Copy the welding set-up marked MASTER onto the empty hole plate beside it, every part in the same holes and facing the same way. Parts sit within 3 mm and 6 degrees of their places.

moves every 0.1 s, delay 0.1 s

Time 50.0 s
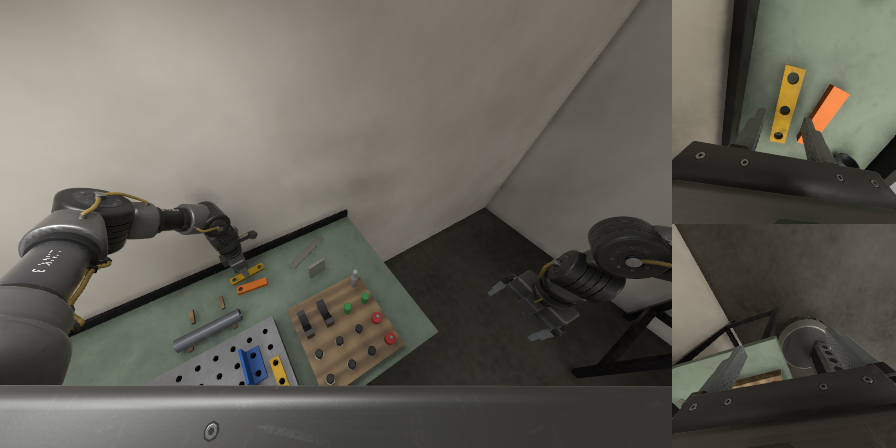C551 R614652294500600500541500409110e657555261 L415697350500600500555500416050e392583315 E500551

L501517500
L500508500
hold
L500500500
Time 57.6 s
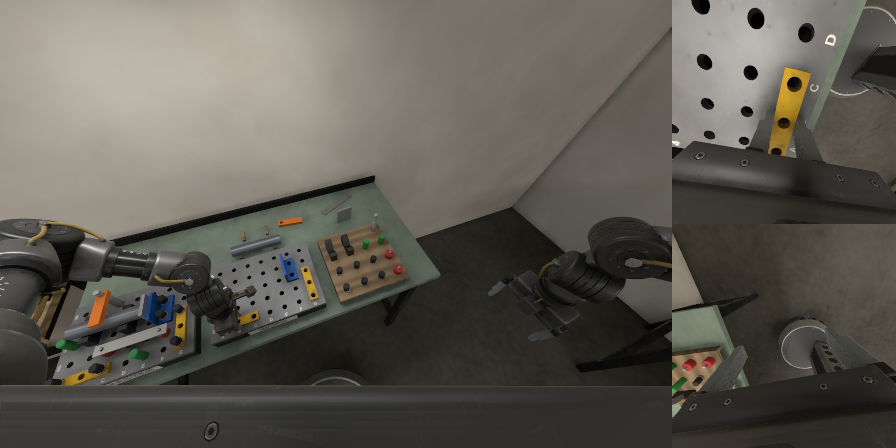C551 R614652294500600500541500409110e657555261 L424693301500600500534500406028e374585300 E500551

hold
L499499500
hold
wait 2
L501500500500500500514
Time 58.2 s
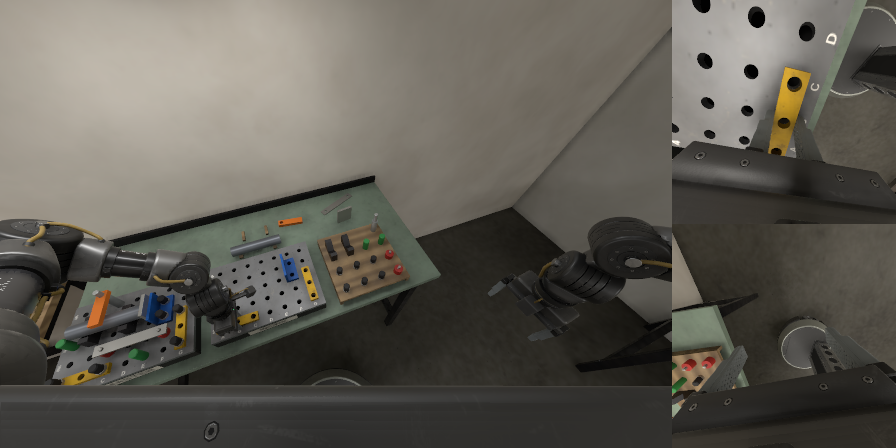C551 R614652294500600500541500409110e658555261 L424693301500600500534500406028e374585300 E500551

L501501500500500500510
L501502500
hold
hold
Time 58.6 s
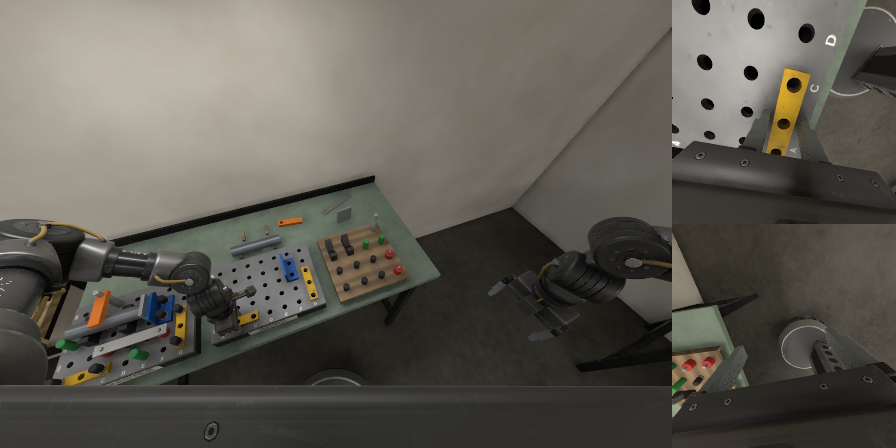C551 R614652294500600500541500409110e657555261 L424693301500600500534500406038e374585300 E500551

hold
L500499500
L499493500
L500482500
L504469501
L511463503500499500506
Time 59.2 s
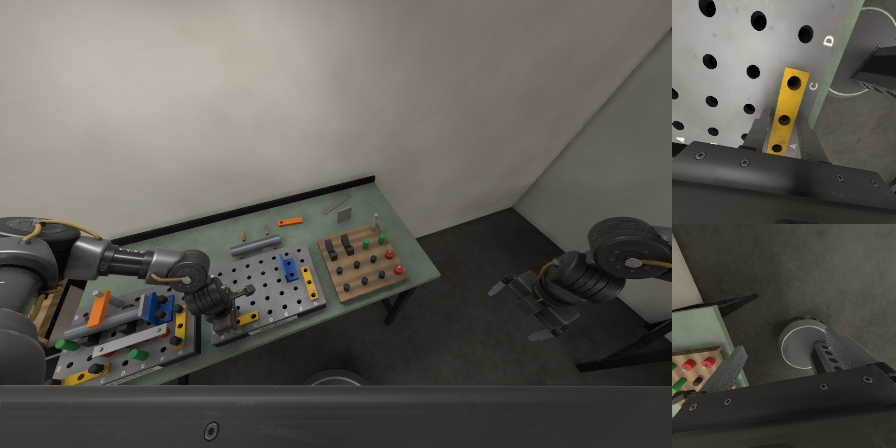C551 R614652294500600500541500409110e658555261 L424690301501600500534500406038e373583300 E500551

L523466507500497500500
L535474511499490500500
L544485515499477501500e544494536
L551492517499466501500
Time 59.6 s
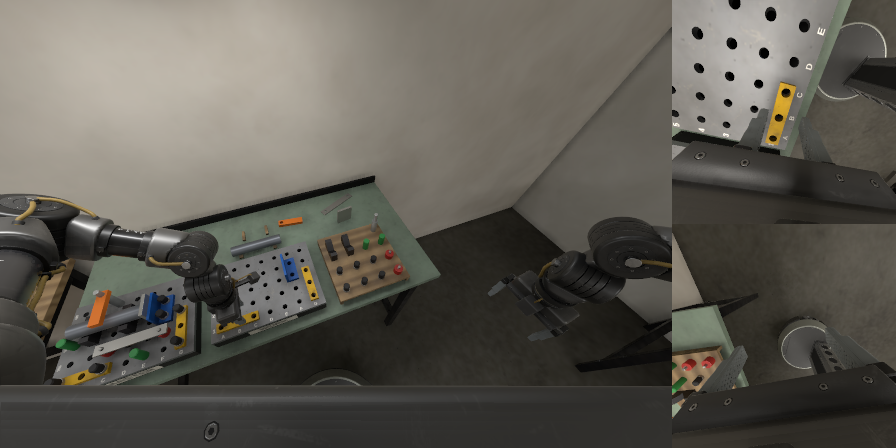C551 R615652294500600500541500409110e658555262 L433676304501600500540500408044e379576308 E500551

L555497519500461501500
L558499519500459500500
L557499518500458500500
L556499518500458500500
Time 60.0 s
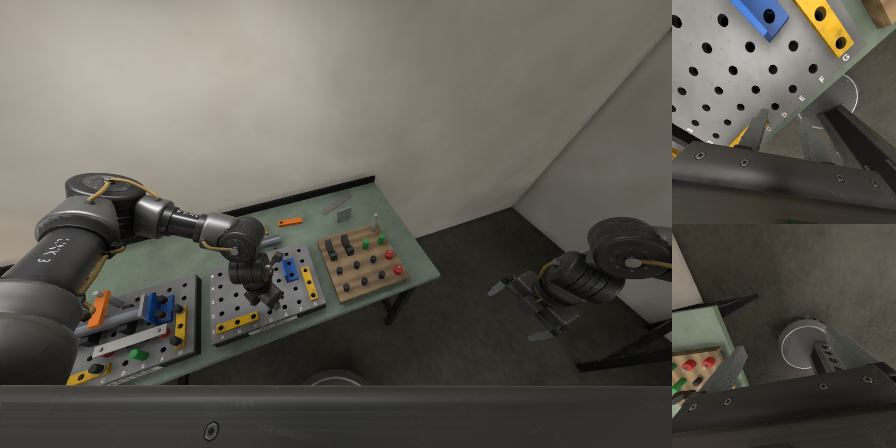C551 R614652294500600500541500409110e657555261 L456674312500600500582500443044e402577321 E500551

L556500518500458500500
L557500518500458500500e558498511
L557500519500460500500e559493509
L555500519501462500500
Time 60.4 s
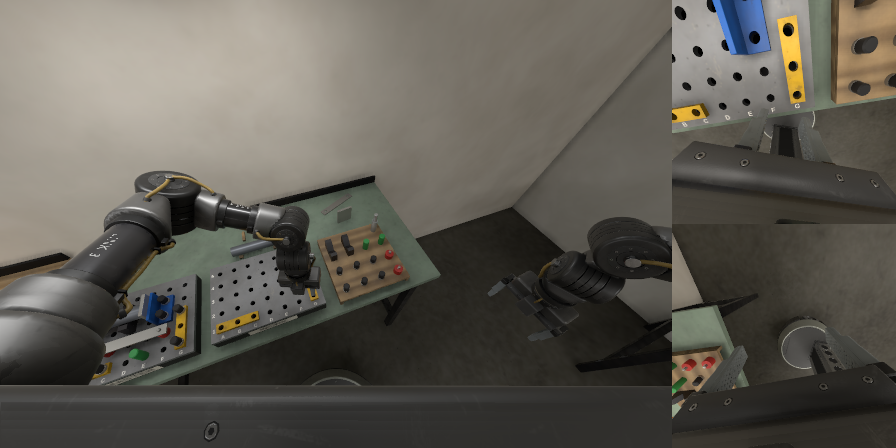C551 R614652294500600500541500409110e658555261 L480674319500600499600500502044e426580326 E500551

L547501515501465500500
L537503512500471500500e537503497
L530507510500482500500
L527511510501491500500
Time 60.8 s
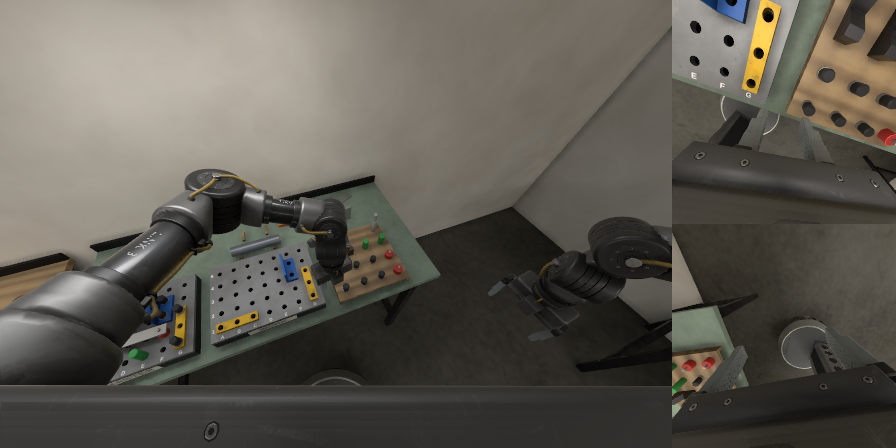C551 R614652294500600500541500409110e657555261 L501674326500600499586500550044e445580326 E500551

L523517508
L517521506
L508520502
L502514500
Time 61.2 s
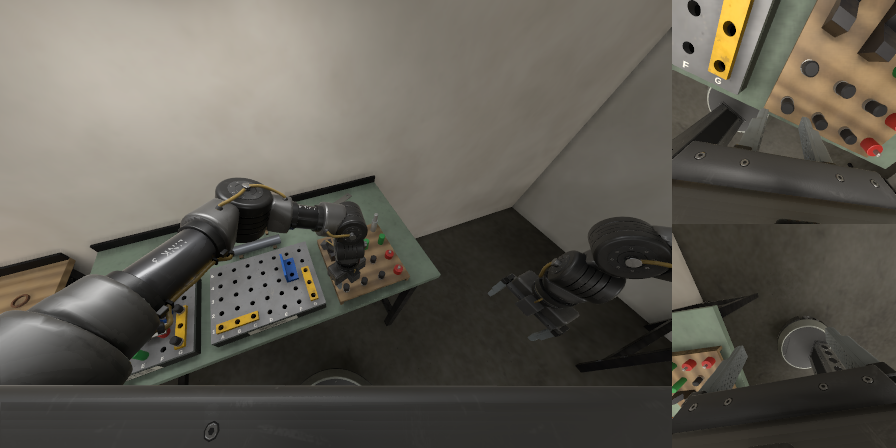C551 R614652294500600500541500409110e657555261 L511681329500600500582500557044e457584323 E500551

L499506500
hold
hold
hold
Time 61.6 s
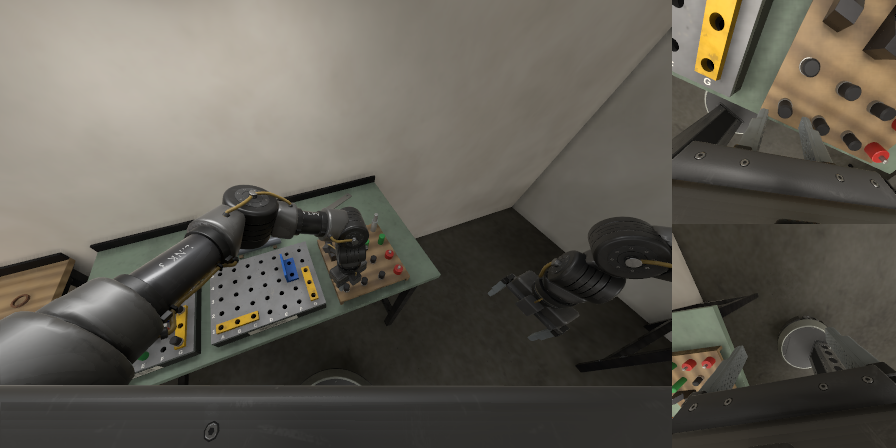C551 R614652294500600500541500409110e658555261 L512685330500600500582500557044e459587322 E500551

hold
L500500500
hold
hold
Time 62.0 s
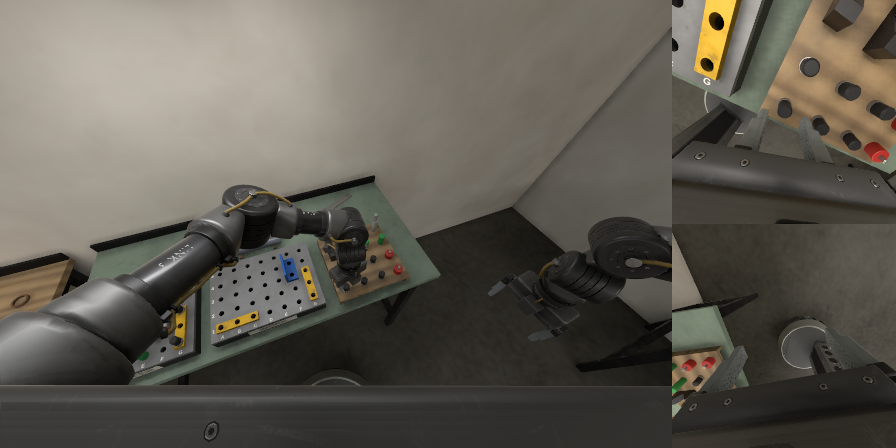C551 R614652294500600500541500409110e657555261 L511685330500600500582500557044e458587322 E500551

L500505500
L500511500
L499517501
L499520501
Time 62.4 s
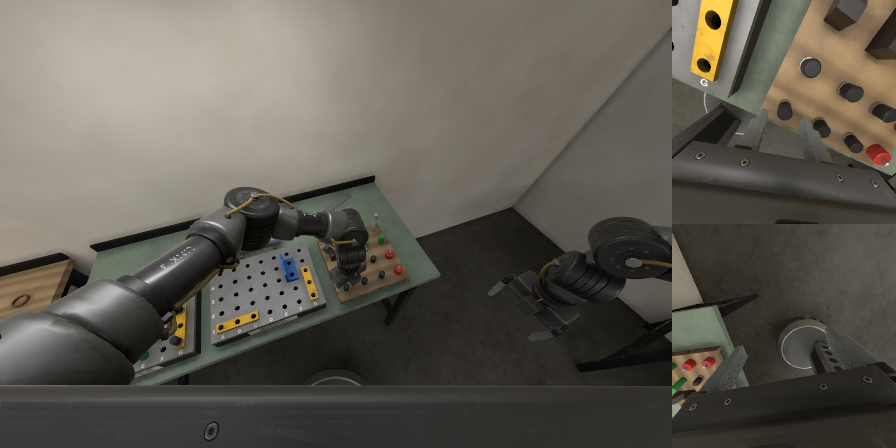C551 R614652294500600500541500409110e658555261 L512687330500600500582500557044e459588321 E500551

L499517501
L499512500
hold
L500502500500500499500
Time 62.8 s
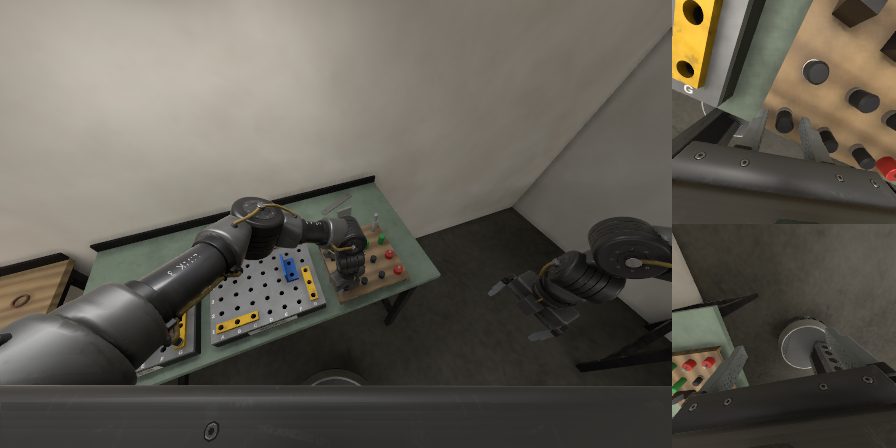C551 R614652294500600500541500409110e657555261 L511694330500600500582500557044e461592319 E500551

hold
L500500500500500500465
hold
hold
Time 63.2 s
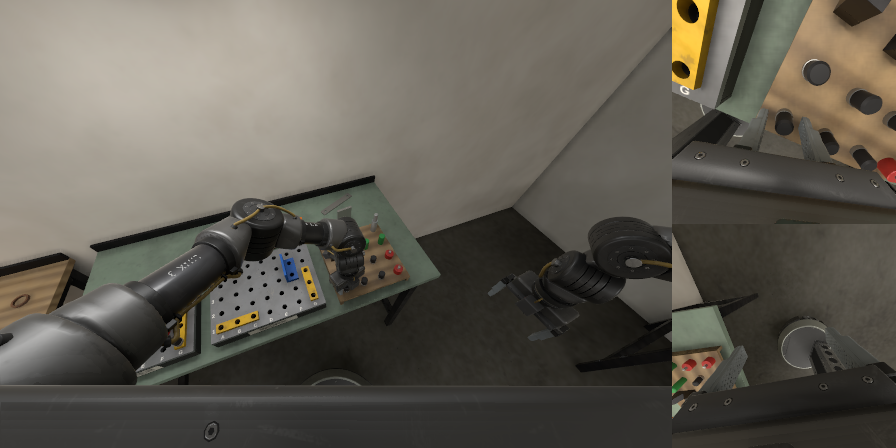C551 R614652294500600500541500409110e658555261 L511695330501600500582500557043e461593319 E500551

hold
hold
hold
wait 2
L499492500
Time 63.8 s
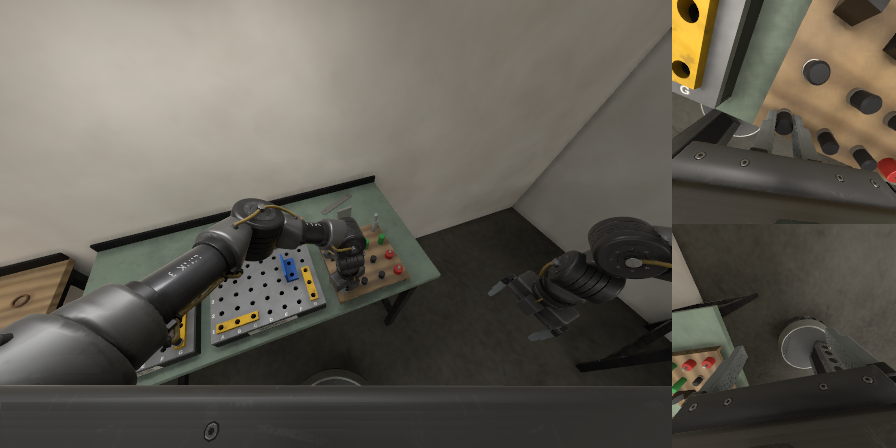C551 R614652294500600500541500409110e657555261 L511695330500600500582500557022e461593319 E500551

L499484500
L499472500
L496464498
L485464494
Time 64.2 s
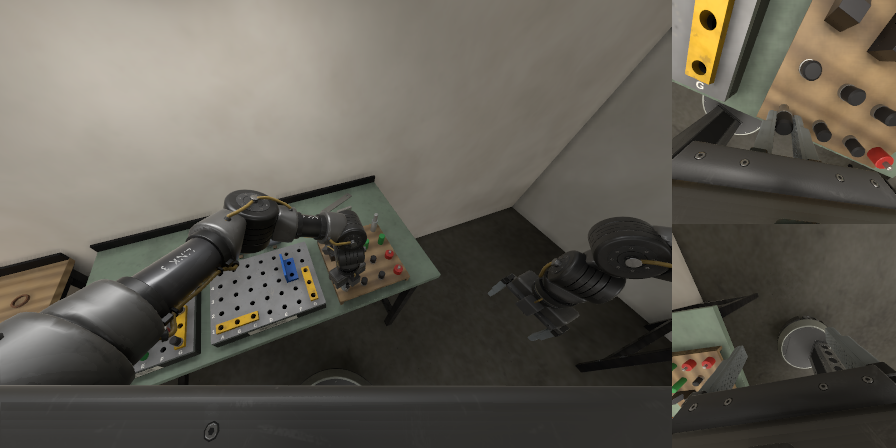C551 R614652294500600500541500409110e657555261 L511686330501600500582499557022e458589321 E500551

L472470490e467479513
L457479486
L446486483
L442491480
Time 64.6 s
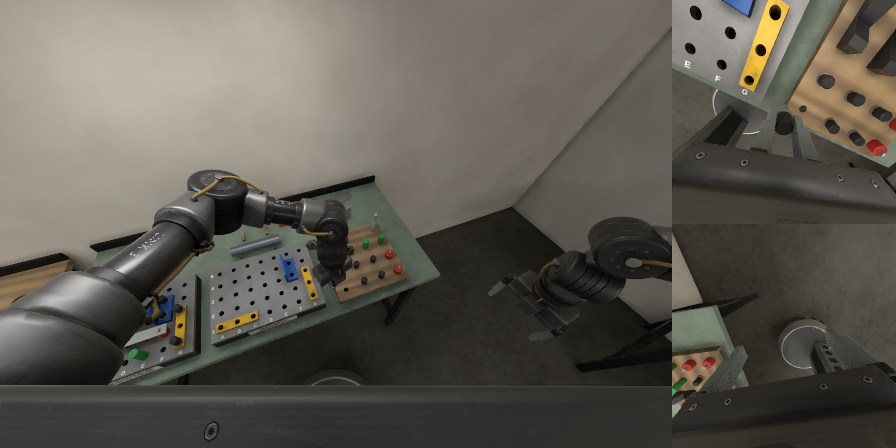C551 R614652294500600500541500409110e657555261 L497675325500600501582499557022e444581326 E500551

L441493480
L442495480
L442495479
L441495479e443493486
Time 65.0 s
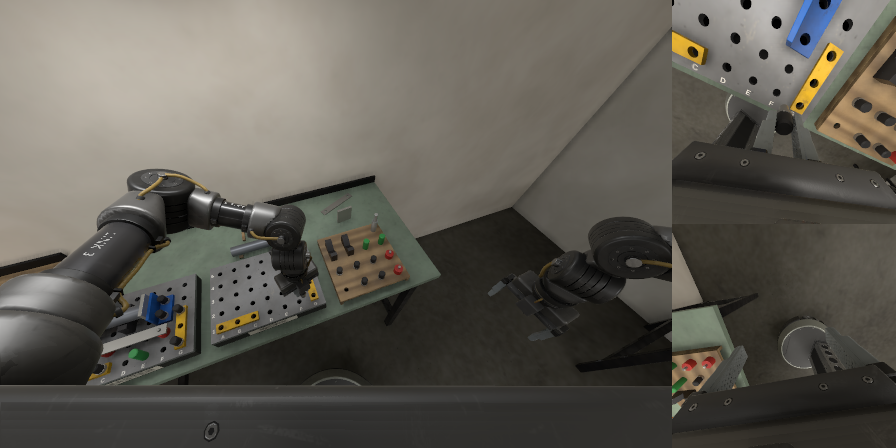C551 R614652294500600500541500409110e658555261 L472672317501600501582499557022e420579325 E500551

L441495479e443491482
L442495480e443492477
L441495480e441492471
L442495480e442491466
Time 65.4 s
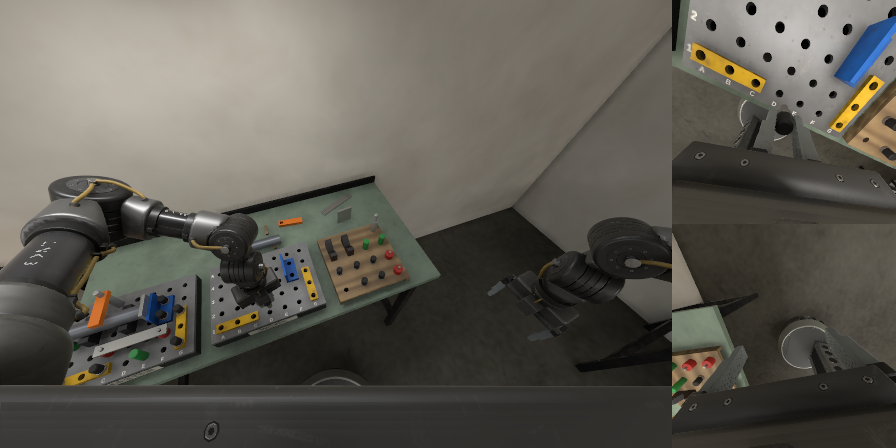C551 R614652294500600500541500409110e658555261 L447670309501600500582499557022e395577318 E500551

L444495480e444490461
L451498482e452491461
L458500485
L466504489
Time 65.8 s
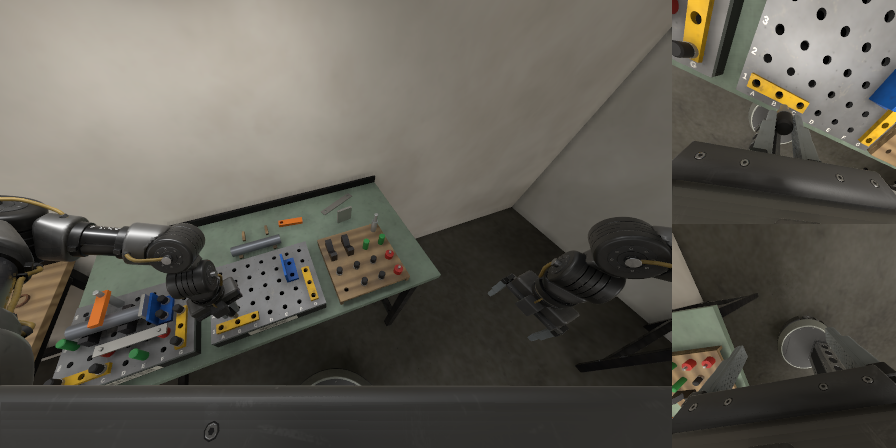C551 R615652294500600500541500409110e658555261 L424669301501600500582499557022e371573302 E500551

L473508491
L479514493
L484518495
L491518497
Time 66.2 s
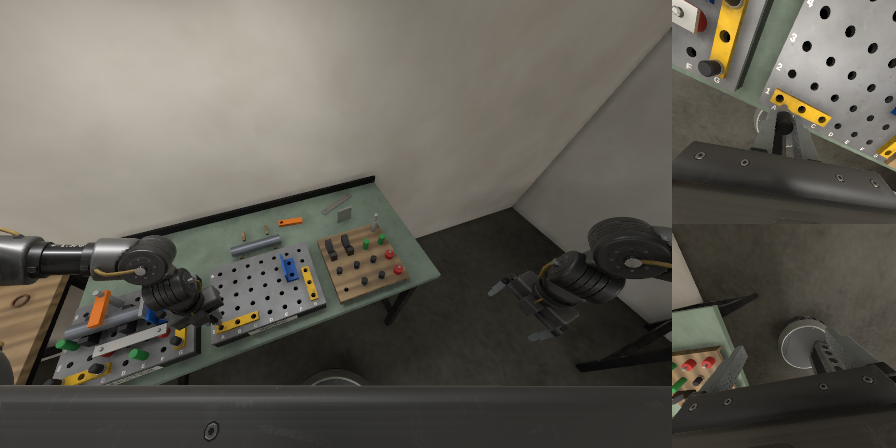C551 R614652294500600500541500409110e658555261 L413673297500600500582500557022e361573289 E500551

L497514499
L500507500
hold
hold
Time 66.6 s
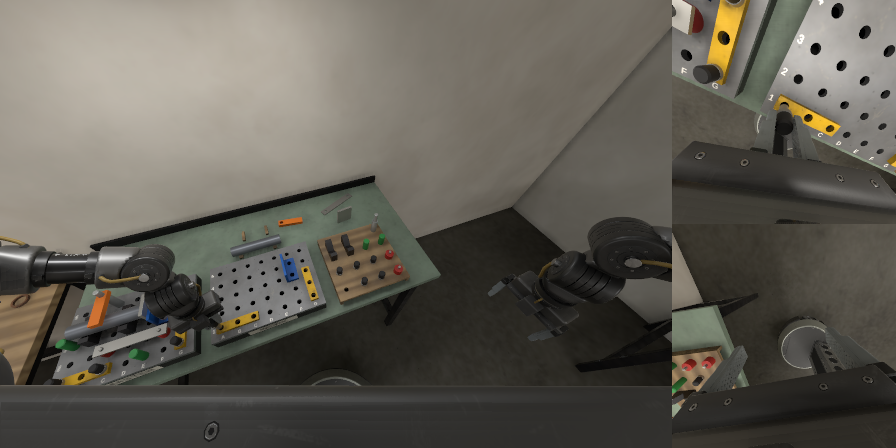C551 R614652294500600500541500409110e658555261 L412678297500600500582500557022e360576287 E500551

hold
L500500499
hold
hold
hold
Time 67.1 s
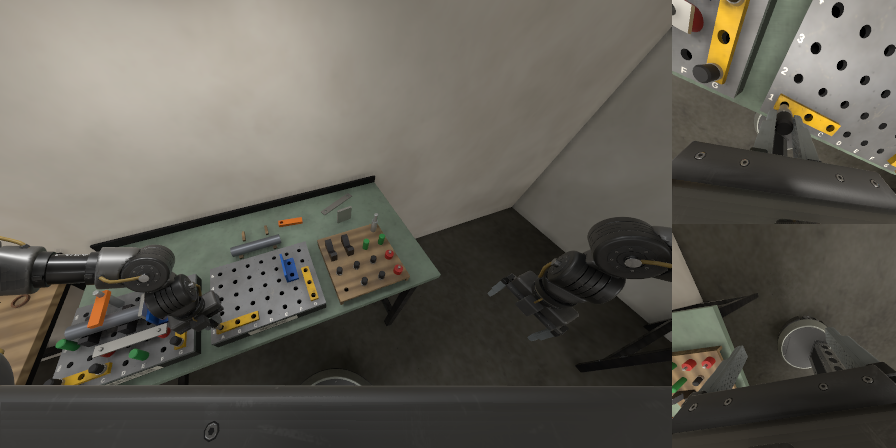C551 R614652294500600500541500409110e658555261 L412678297500600500582500557022e360576287 E500551

L500500500
L500503500
L500505500
L500505500
L500505500
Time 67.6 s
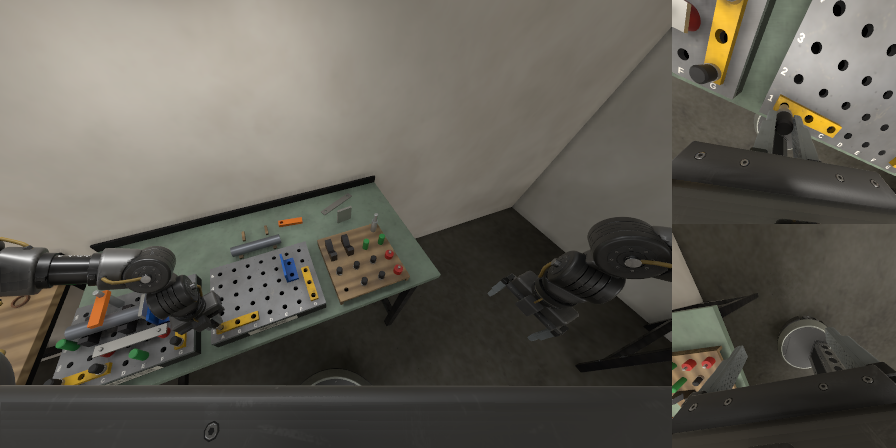C551 R614652294500600500541500409110e658555261 L412680297500600500582500557022e360577287 E500551

L500506500
L501506500
L500505500500500501500
L500505500
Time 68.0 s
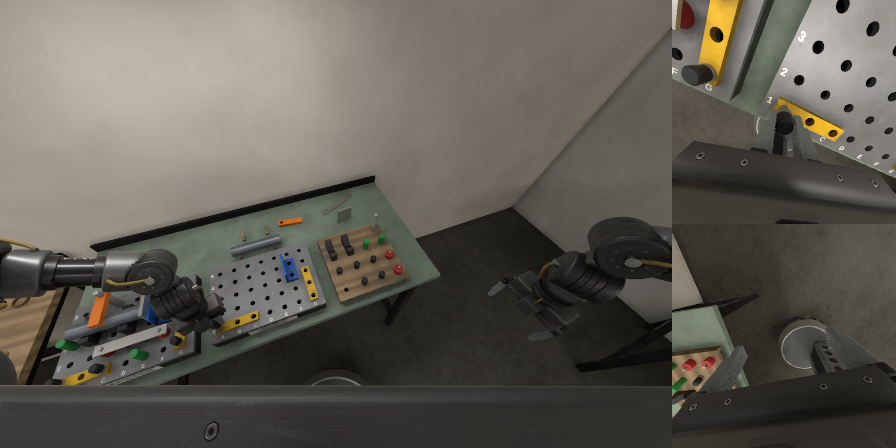C551 R614652294500600500541500409110e658555261 L412683297500600500582500557022e361578287 E500551

L500505499
L500505499
L500505500
L500505500
